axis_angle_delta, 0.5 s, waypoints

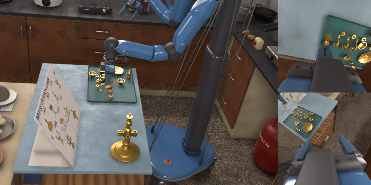R 417 -363 264, 55 50 -67, 67 -74 0, 94. L 544 232 130, 2 0 -100, 7 -100 0, 8. Base. Camera 640 1757 1126, -15 -81 -56, -99 10 12

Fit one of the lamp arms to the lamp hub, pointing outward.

right position: 0.0 0.0 0.0
left position: -2.2 13.8 8.9; rotation: 0.02 -0.19 0.98 26.4; gripper: 0.5
base: 0.0 0.0 0.0
